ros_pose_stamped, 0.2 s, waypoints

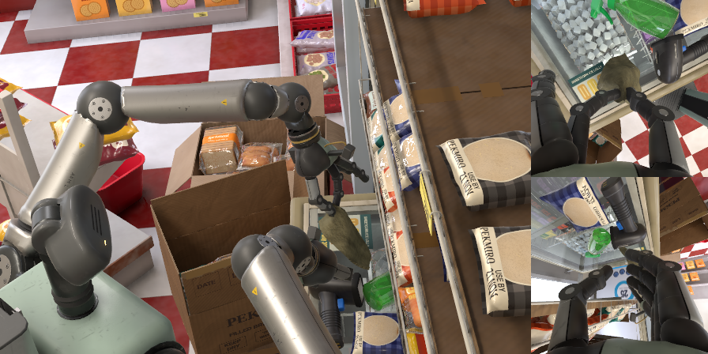R 417 -222 1007, 57 23 -79, -38 92 0, 19, tips 0 -19 145, 23 17 147, 0 18 147, -23 17 147. L 607 -72 961, 5 -34 -94, -99 -17 1, 3, tips 0 15 147, 23 -90 139, 0 -5 143, -23 -104 128. Camera -379 -1018 2109, 52 60 -61, 69 -71 -11
right_pose: {position: {x: 0.4165, y: -0.2216, z: 1.0072}, orientation: {x: -0.183, y: 0.927, z: 0.062, w: 0.321}}
right_gripper: {position: 0.0187}
right_thumb: {thumb_x: 0.0000, thumb_y: -0.0188, thumb_z: 0.1447}
right_index: {index_x: 0.0230, index_y: 0.0167, index_z: 0.1470}
right_middle: {middle_x: 0.0000, middle_y: 0.0175, middle_z: 0.1467}
right_ring: {ring_x: -0.0230, ring_y: 0.0170, ring_z: 0.1470}
left_pose: {position: {x: 0.6070, y: -0.0719, z: 0.9607}, orientation: {x: 0.754, y: -0.633, z: 0.131, w: 0.117}}
left_gripper: {position: 0.0027}
left_thumb: {thumb_x: 0.0000, thumb_y: 0.0154, thumb_z: 0.1470}
left_index: {index_x: 0.0230, index_y: -0.0899, index_z: 0.1387}
left_middle: {middle_x: 0.0000, middle_y: -0.0050, middle_z: 0.1429}
left_ring: {ring_x: -0.0230, ring_y: -0.1038, ring_z: 0.1277}

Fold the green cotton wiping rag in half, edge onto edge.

right_pose: {position: {x: 0.4166, y: -0.2208, z: 1.0073}, orientation: {x: -0.184, y: 0.927, z: 0.062, w: 0.322}}
right_gripper: {position: 0.0190}
right_thumb: {thumb_x: 0.0000, thumb_y: -0.0198, thumb_z: 0.1449}
right_index: {index_x: 0.0230, index_y: 0.0168, index_z: 0.1470}
left_pose: {position: {x: 0.6036, y: -0.0672, z: 0.9700}, orientation: {x: 0.801, y: -0.570, z: 0.140, w: 0.115}}
left_gripper: {position: 0.0000}
left_thumb: {thumb_x: 0.0000, thumb_y: 0.0106, thumb_z: 0.1454}
left_index: {index_x: 0.0230, index_y: -0.0890, index_z: 0.1394}
left_middle: {middle_x: 0.0000, middle_y: 0.0005, middle_z: 0.1398}
left_ring: {ring_x: -0.0230, ring_y: -0.1036, ring_z: 0.1276}
